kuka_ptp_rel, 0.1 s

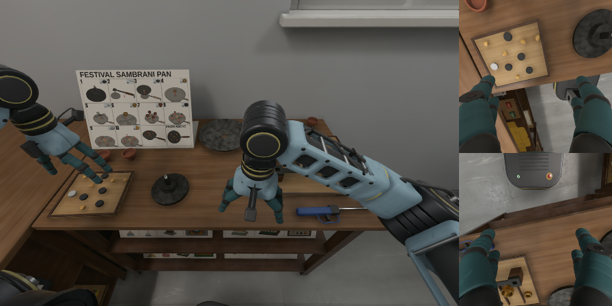R joints 72 12 -65 111 80 -115 3, 348 12 138, 0 0 -100, 0 100 0, 112, tips 19 -66 131, 19 66 131, -19 66 131, -19 -66 131. L joints -23 76 46 116 88 -115 107, 343 454 166, 0 0 -100, 0 -100 0, 112, tips 19 66 131, 19 -66 131, -19 -66 131, -19 66 131. Torso joints 580. Base. Head 12 45. Camera 132 17 523, 69 15 -71, 21 -98 0

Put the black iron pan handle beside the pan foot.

R: PTP_REL {A1 0.00, A2 0.00, A3 0.04, A4 0.33, A5 0.06, A6 -0.09, A7 0.31}
L: PTP_REL {A1 0.04, A2 -0.35, A3 0.32, A4 0.31, A5 -0.10, A6 -0.34, A7 0.03}
SET_base({forward 19.5, left 8.6, turn_left 2.84})
